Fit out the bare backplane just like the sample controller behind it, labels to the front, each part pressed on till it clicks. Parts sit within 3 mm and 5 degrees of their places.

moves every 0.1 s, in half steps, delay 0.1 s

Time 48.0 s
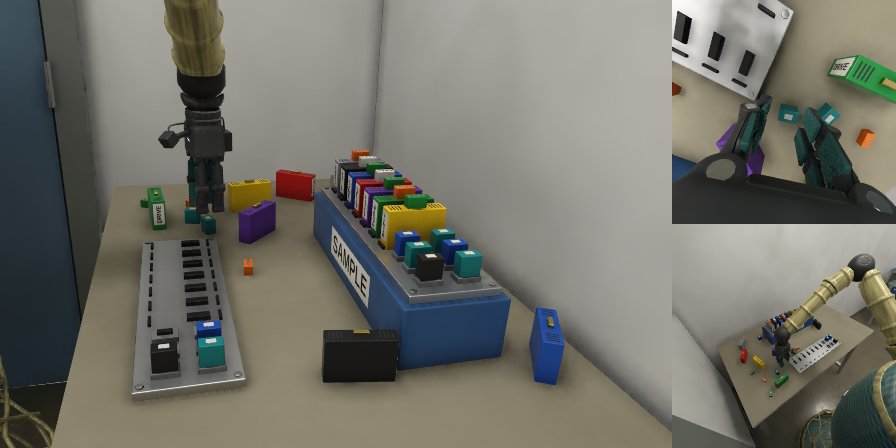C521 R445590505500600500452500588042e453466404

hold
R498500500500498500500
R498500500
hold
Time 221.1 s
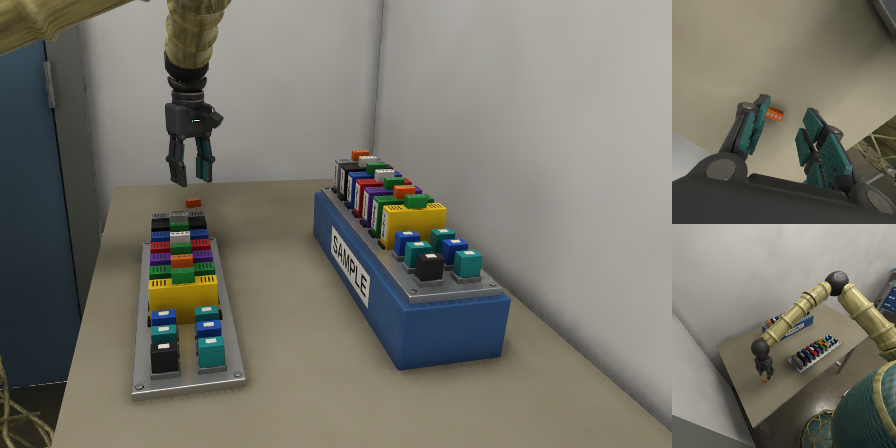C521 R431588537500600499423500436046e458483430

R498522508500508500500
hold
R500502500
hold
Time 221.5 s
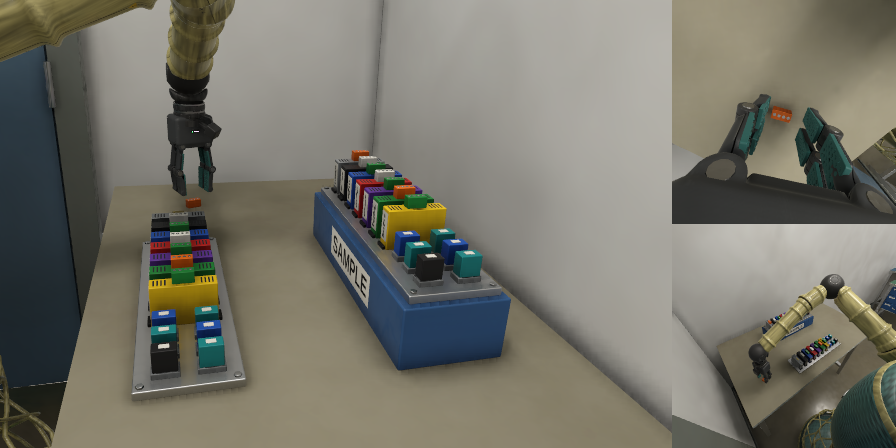C521 R431593540500600499419500442046e457485435

hold
R502514500
R502526500
R500534500
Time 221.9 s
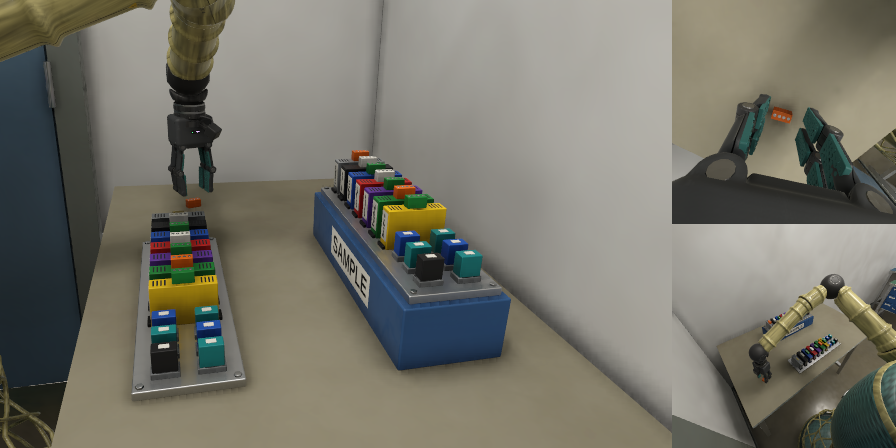C521 R431594540500600500419500442046e457485435

R500532500e507520506
R502524500
R502514500
hold
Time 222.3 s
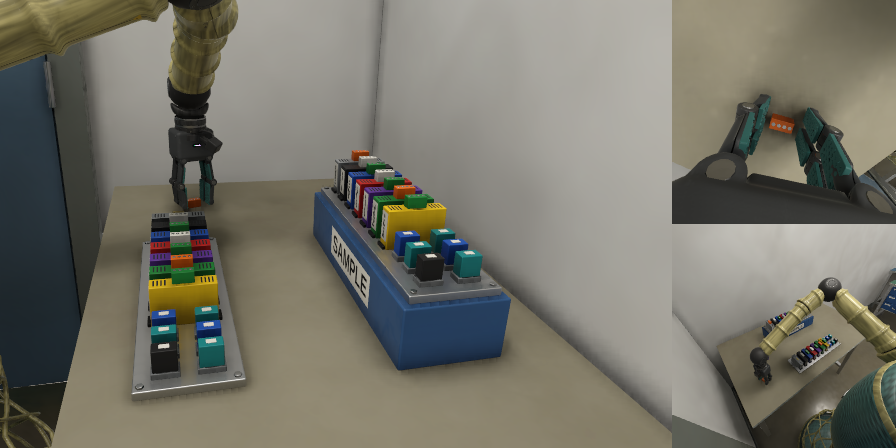C521 R431601540500600500419500442046e458489436

hold
R500498502500500500460
R500500502500500500460
R500500500500500500460
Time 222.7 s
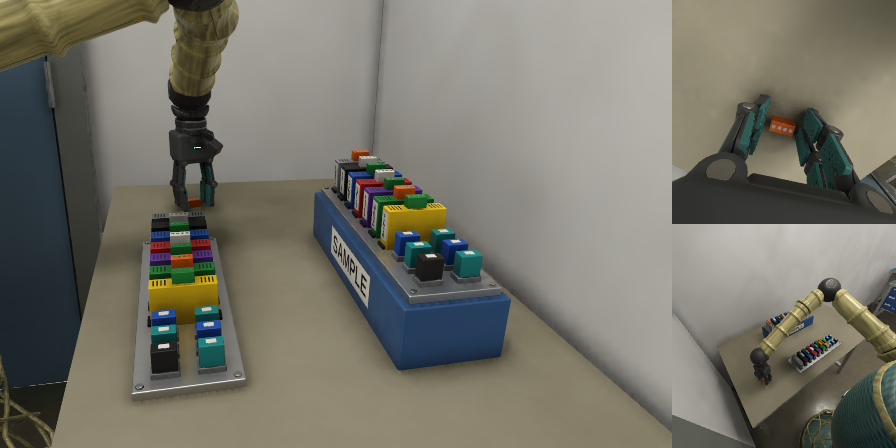C521 R431601540500600500419500442043e458489437

R500500500500500500471
R500498500
R500486500
R500474502
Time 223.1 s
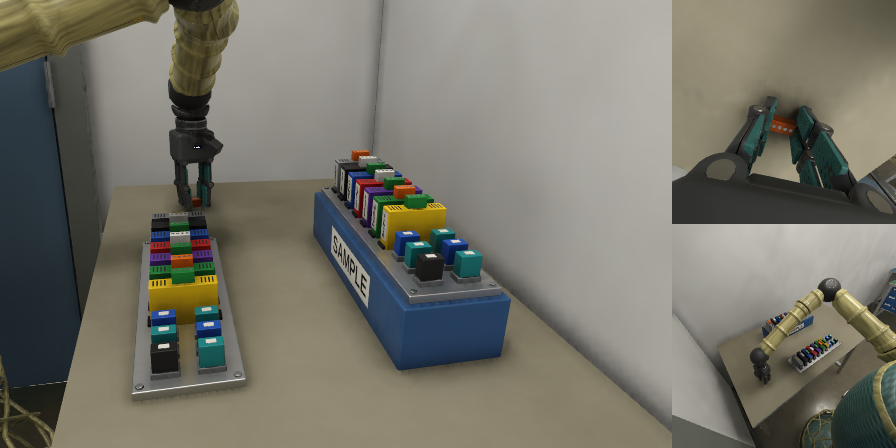C521 R431601540500600500419500442029e458489437

R500464500
R500464500e499486487
R500478498
R500494500
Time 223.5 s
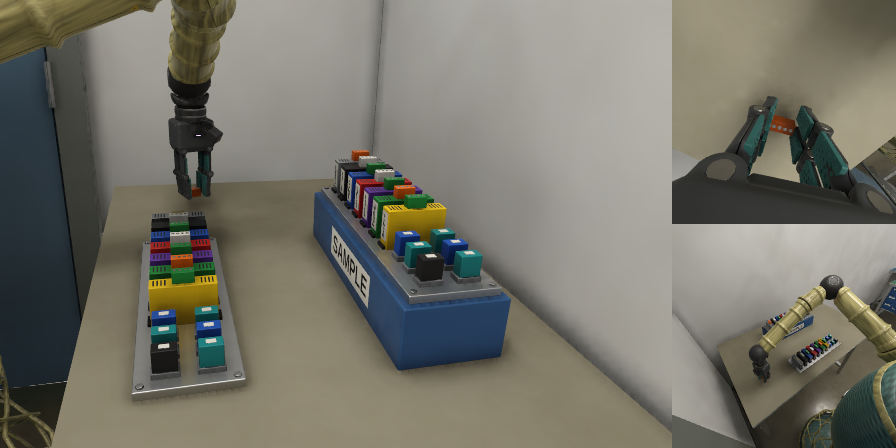C521 R431595540500600500419500442029e457486435

hold
hold
R502484492500502500500
R504466480502506500500
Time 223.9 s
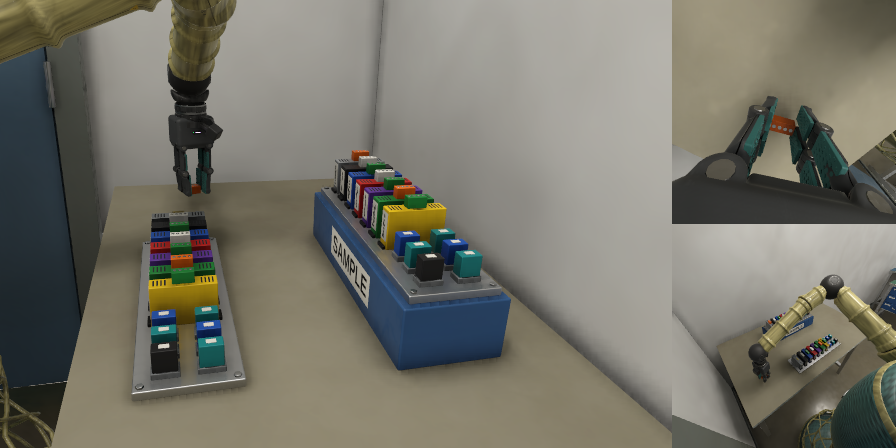C521 R431594540500600500419500442029e457485435

R504456454502510500500
R504458427500512500500e502464427
R508462406498514500500e504468407
R511468394498516502500e500468396
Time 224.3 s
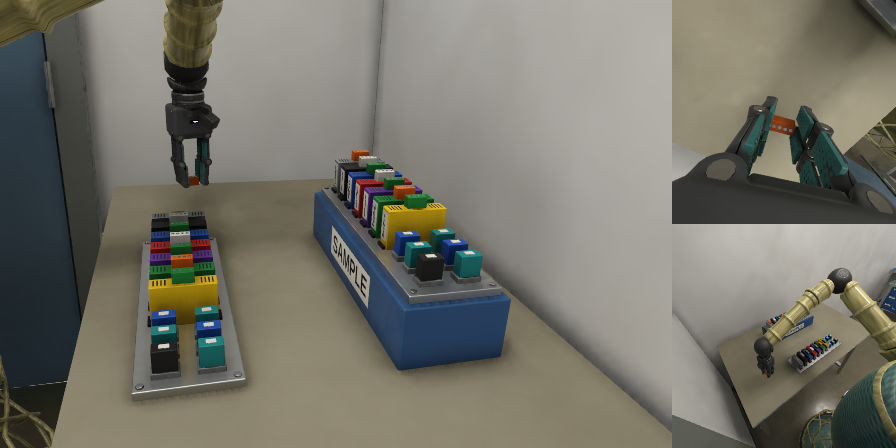C521 R432586531500600501415501447029e457478424

R514476390498516502500e497470391
R514482390498516500500e495476392
R513486392498516502500e491480394
R513488394498516502500e486484395
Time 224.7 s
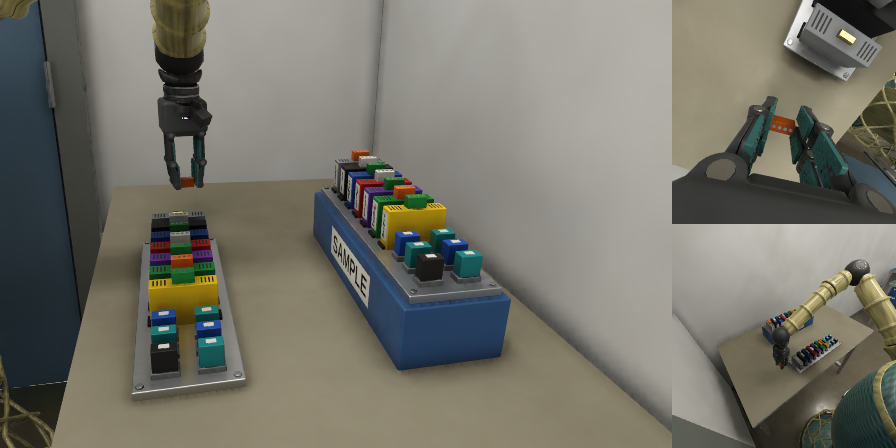C521 R435580508501600501409501458029e457472400

R511492404498514500500e486490405
R508496416498512500500e485492417
R506500436498512502500e487496436
R506504454498510502500e491500457
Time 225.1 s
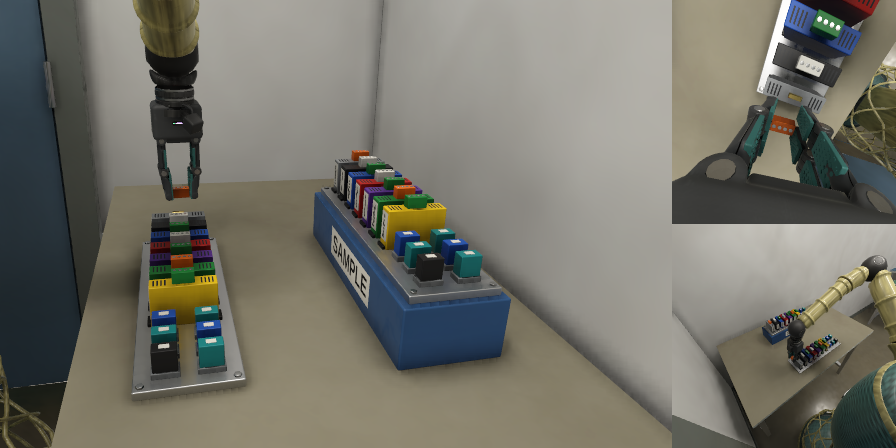C521 R438578487500600501405501468029e454470379

R503508476498506500500e496502479
R499512494e503502497
Re503502503
hold
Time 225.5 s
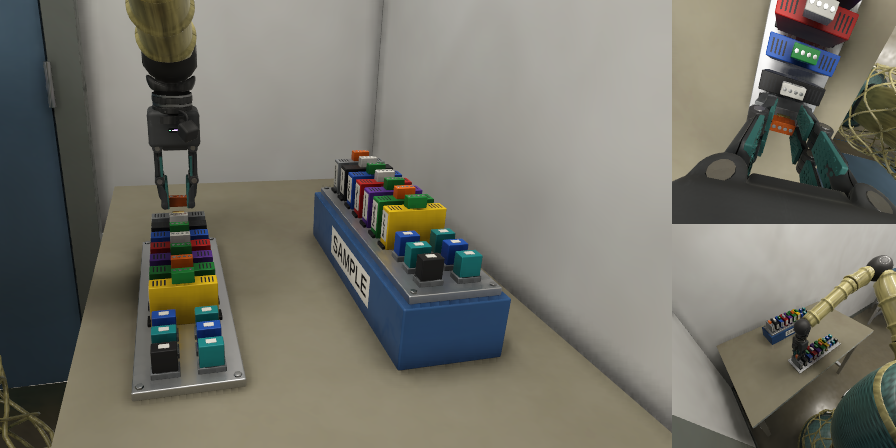C521 R439580481500600500404500473029e453470373

R500500500
hold
hold
R500504500
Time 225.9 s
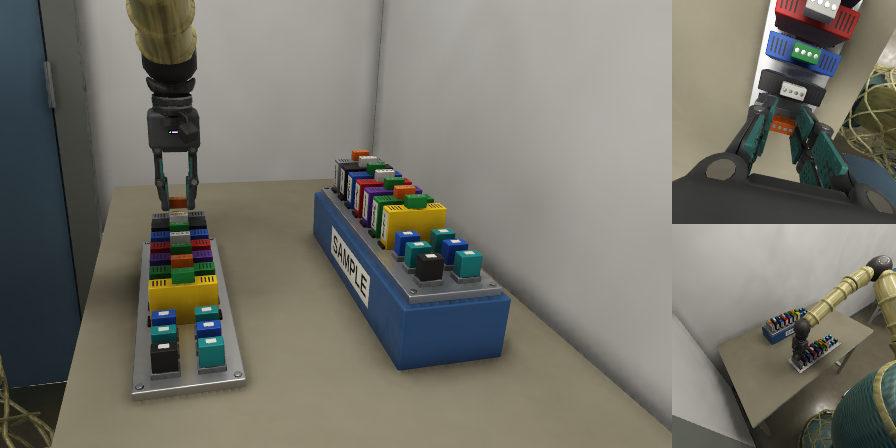C521 R439580481500600500404500473029e454470373

R498508500
R498512500
R500512500
R500512500
